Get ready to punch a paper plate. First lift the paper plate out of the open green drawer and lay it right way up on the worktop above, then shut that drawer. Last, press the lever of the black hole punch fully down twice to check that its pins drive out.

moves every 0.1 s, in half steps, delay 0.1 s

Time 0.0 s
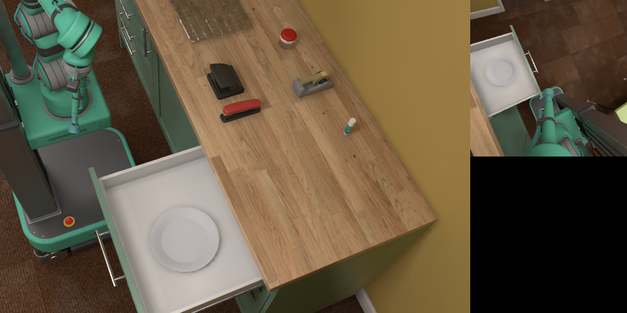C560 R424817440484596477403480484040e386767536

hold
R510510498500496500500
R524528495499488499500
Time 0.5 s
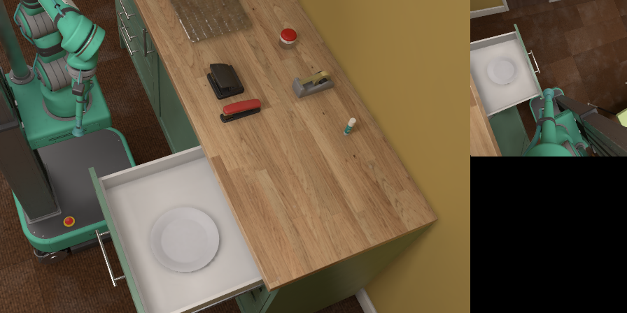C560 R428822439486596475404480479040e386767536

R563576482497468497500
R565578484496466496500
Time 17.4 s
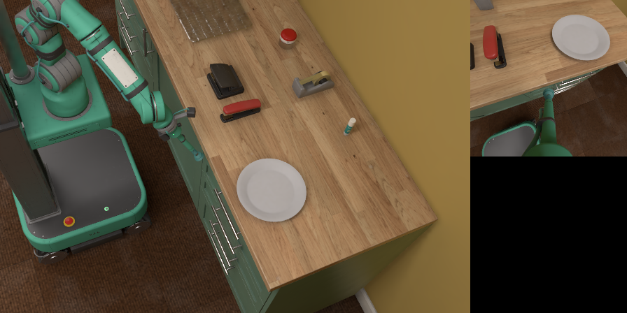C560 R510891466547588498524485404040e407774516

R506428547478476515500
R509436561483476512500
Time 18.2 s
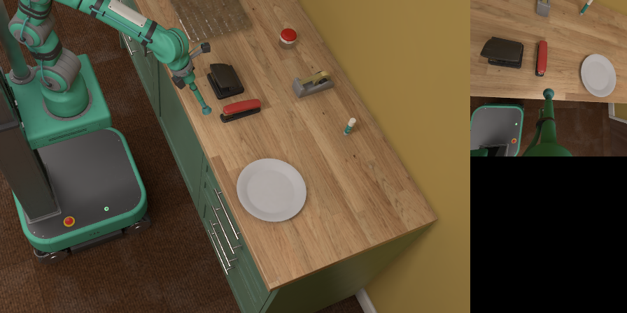C560 R515868498539592493560469426040e396769525

R522496605499472501500
R523496604497472500500
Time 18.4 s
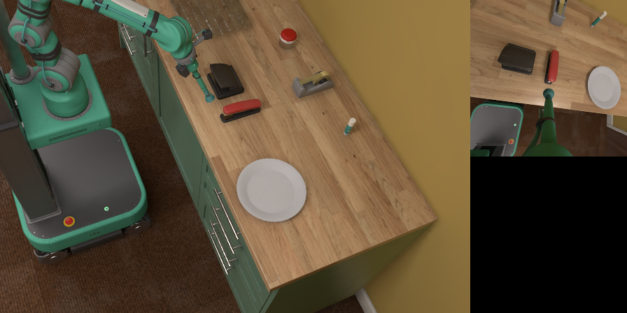C560 R517868506539592495565468431040e396769526

R522494603499472499500
R523502598500474500500
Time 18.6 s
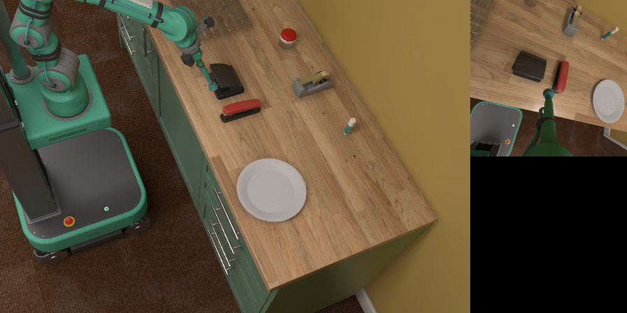C560 R520867521539592498574467441040e398769526

R527510588499476501500
R528518561500480500500
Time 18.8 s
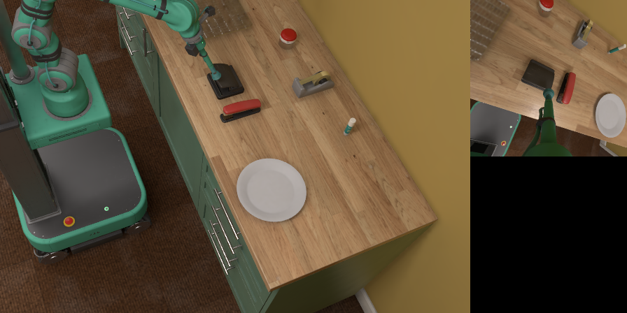C560 R522867530539592500578466447040e400770527

R522522532500486500500
R512514511
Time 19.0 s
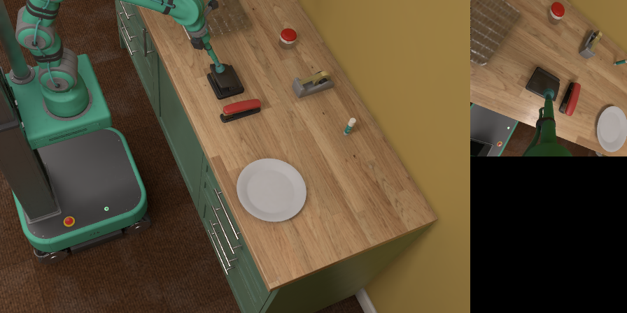C560 R526869540539592502583466456040e405770528

R503504503501498499500
hold
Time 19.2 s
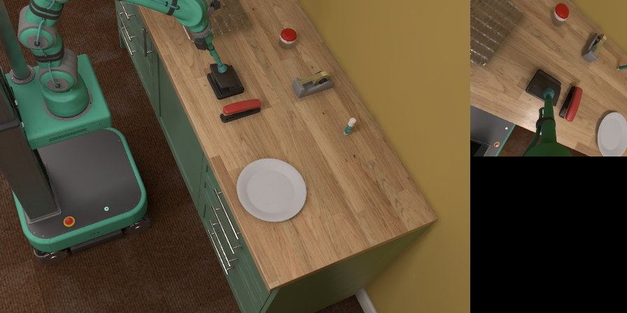C560 R527871542538592503584467458040e407771528

hold
hold
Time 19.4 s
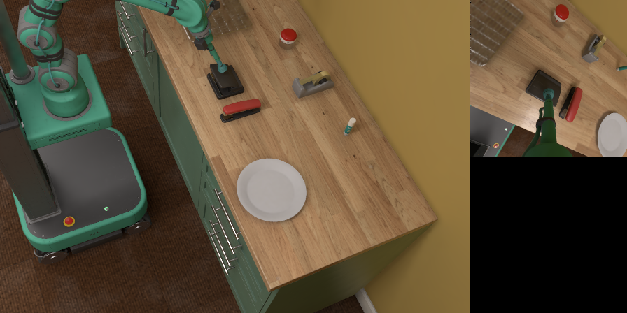C560 R527871542539592504584466458040e407771528

hold
R500518500
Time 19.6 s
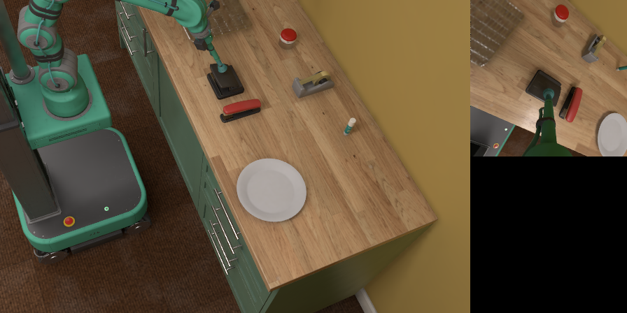C560 R527871542539592504584466458040e407771528

R501538499
R504552498
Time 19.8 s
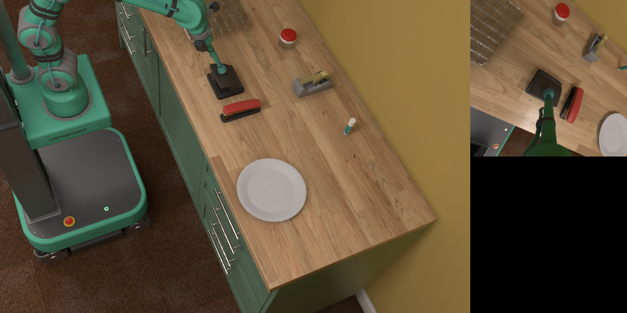C560 R527875542539592504584466458040e407771528

R504556498
R501552499
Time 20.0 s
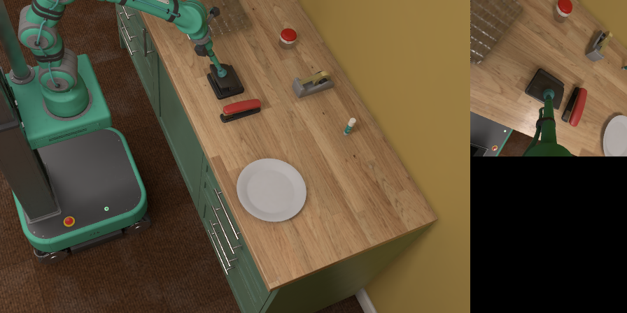C560 R528880541539592504584466458040e410772529

R501542499
R499536499
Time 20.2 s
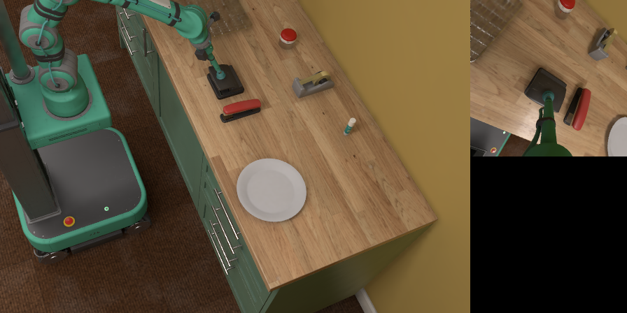C560 R528884541539592504584466458040e412772529

R496532502
R497528500
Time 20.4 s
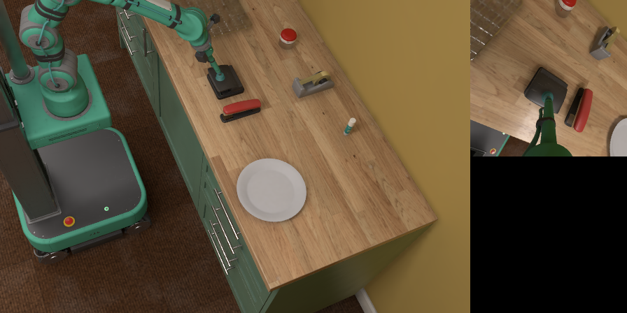C560 R529886541539592504584466458040e413773529

hold
hold
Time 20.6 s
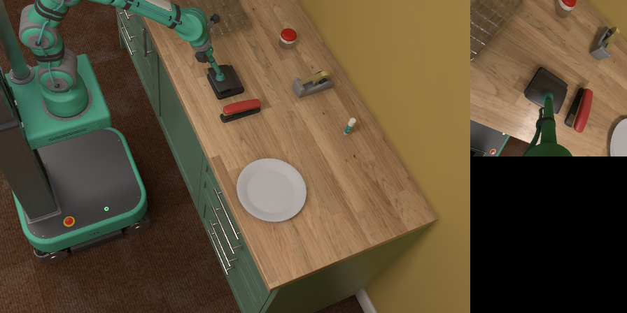C560 R529886541539592504584466458040e413773529

R494506500
R494486500
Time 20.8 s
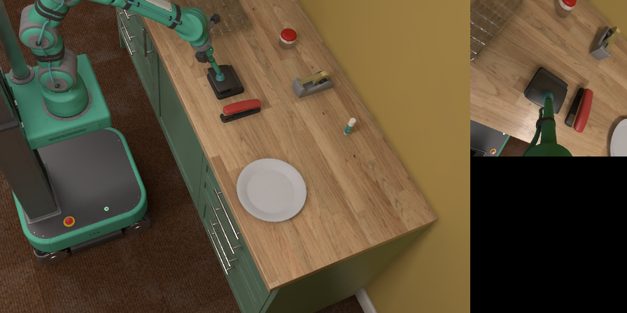C560 R528886541539592504584467458040e413773529

R492462500
R492450500
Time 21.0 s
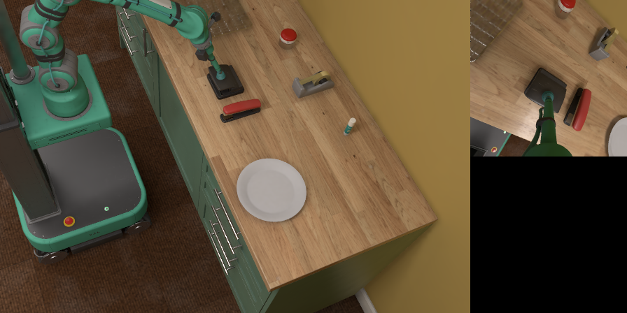C560 R528884541538592504585467458040e412773529

R494454497
R497468497
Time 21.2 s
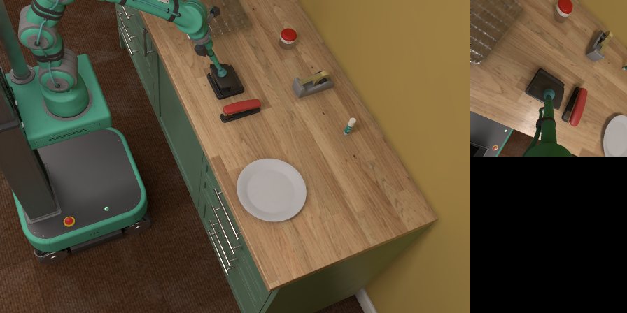C560 R528878542538592504584467458040e410772529

R500494500
R503524500
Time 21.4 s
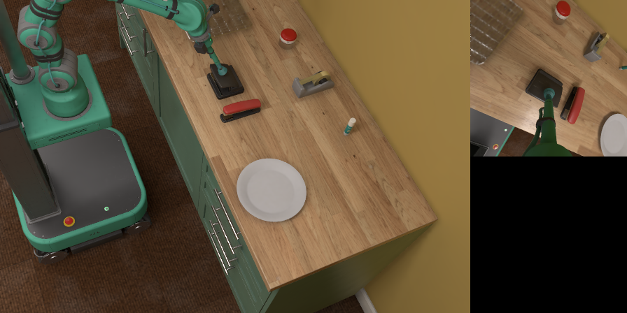C560 R527875541539592504584466458040e408771528

R503544500
R503552500
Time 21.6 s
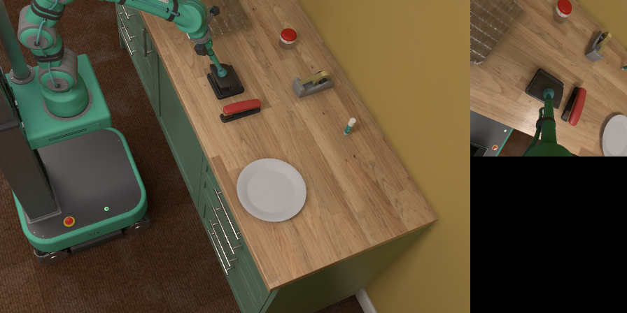C560 R528879541539592504584466458040e409772528

R500546500
R500538500
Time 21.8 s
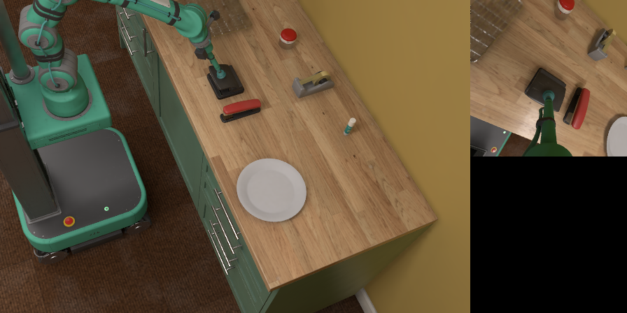C560 R528882541539592504584466458040e411772529

R499532499
R497530500
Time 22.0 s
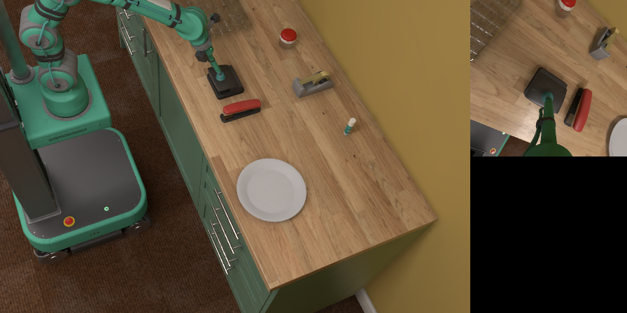C560 R529886541539592504584466458040e413773529

R497528500
hold
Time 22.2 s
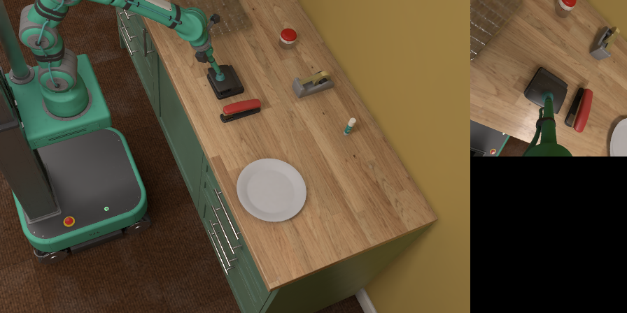C560 R529886541539592504584466458040e413773529

hold
R496506499
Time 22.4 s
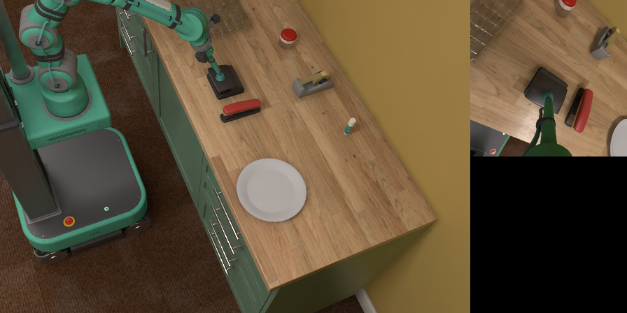C560 R529886541539592504584466458040e413773529

R494484500
R494454500
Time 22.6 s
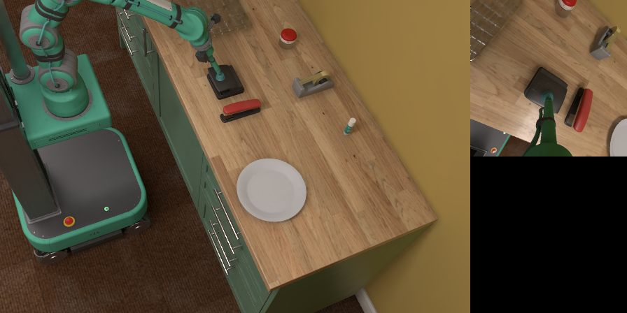C560 R529886541538592504585467458040e413773529

R492434500
R489424498
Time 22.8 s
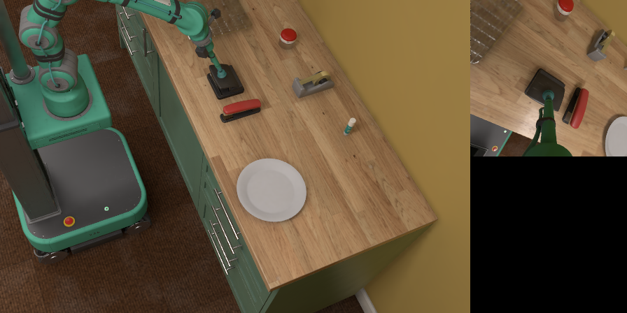C560 R528879542538592504585467458040e411772529

R486420498
R477416498
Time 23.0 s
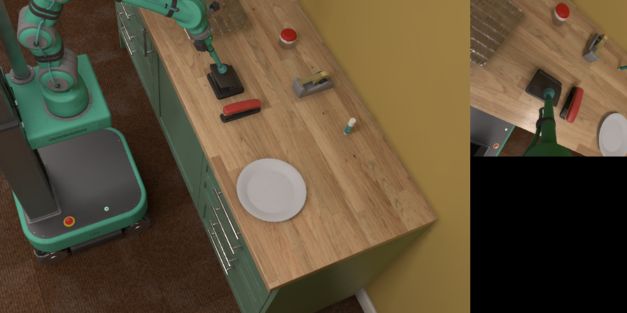C560 R527871541539592504584466458040e407771528

R466418495
R459420494
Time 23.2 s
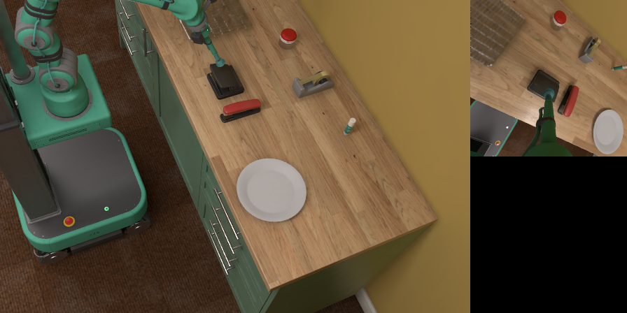C560 R524864541539592504584466458040e402770528

R457430496
R467446497
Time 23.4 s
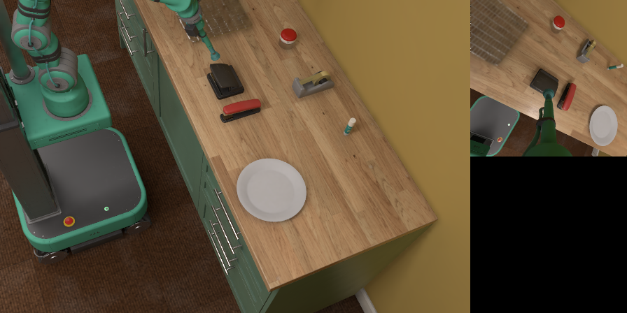C560 R519853540539592504584466458040e395769527

R480464498
R490482499
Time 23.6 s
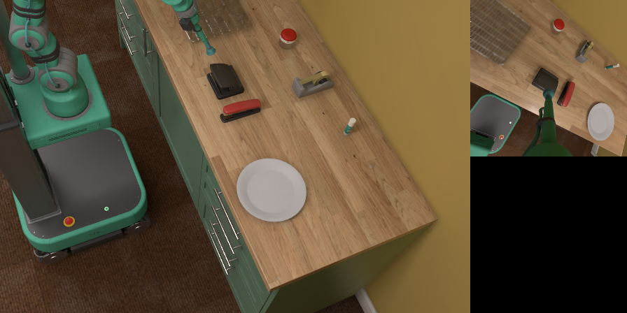C560 R515847540539592504584466458040e391768526

hold
hold
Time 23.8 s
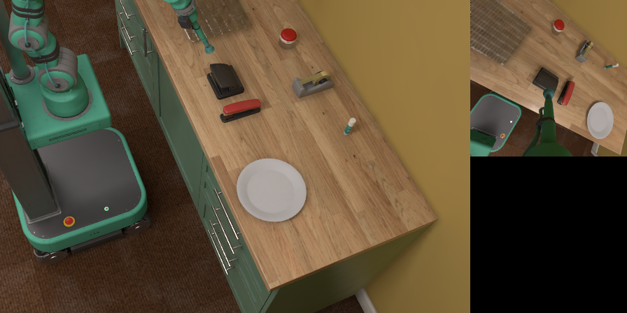C560 R514846540539592504584466458040e389768526

hold
hold
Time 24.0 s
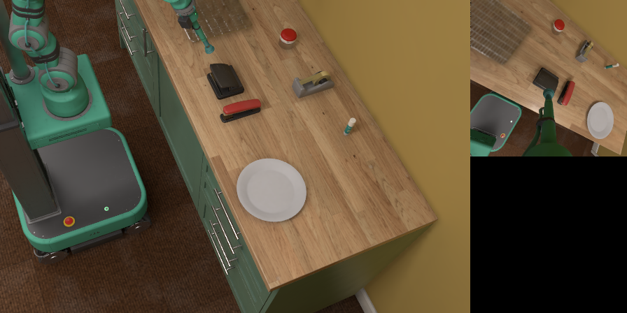C560 R515846540539592504584466458040e390768526

hold
hold
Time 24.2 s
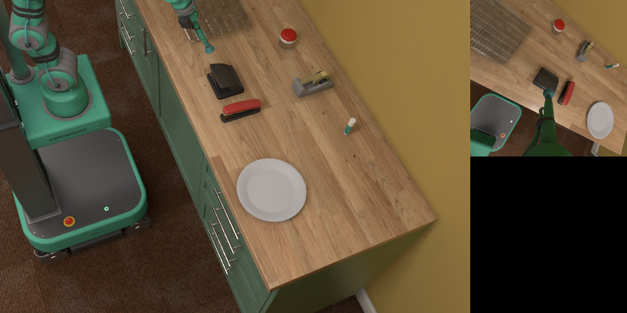C560 R515846540539592504584466458040e390768526

hold
hold
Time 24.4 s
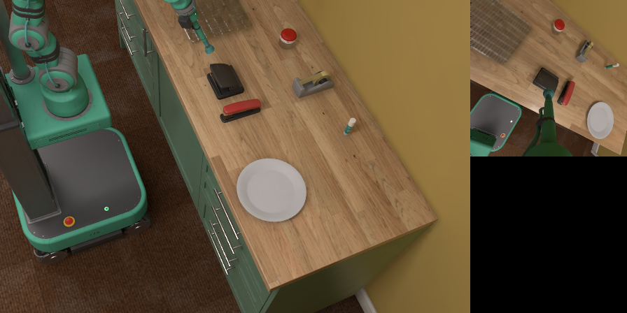C560 R515846540539592504584466458040e390768526

hold
hold
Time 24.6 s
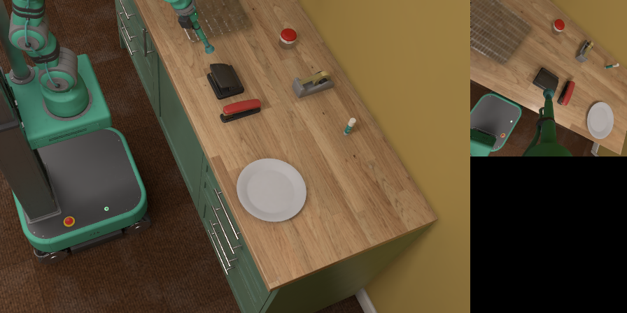C560 R515846540539592504584466458040e390768526

done
